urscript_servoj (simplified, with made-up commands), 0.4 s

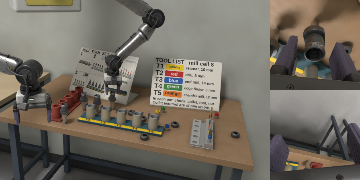R joints 56 36 -90 92 61 -71 75, 481 -180 240, 1 0 -100, -25 -97 0, 94. L joints 23 62 -110 115 8 -50 78, 98 323 115, 0 0 -100, 29 96 0, 53. Torso joints 700. Base. Camera 1420 -342 736, -79 49 -38, 50 86 6
right: servoj([0.9825, 0.6350, -1.5747, 1.6045, 1.0630, -1.2427, 1.3122])
right: rq_move(0)
left: servoj([0.4091, 1.0875, -1.9125, 1.9990, 0.1313, -0.8761, 1.3534])
left: rq_move(111)
set_torso([0.700])
set_base([0.000, 0.000, 0.0000])

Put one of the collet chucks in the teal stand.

left: servoj([0.4009, 1.0517, -1.9037, 1.9360, 0.1425, -0.8478, 1.3498])
left: rq_move(198)
set_base([0.000, 0.000, -0.0001])
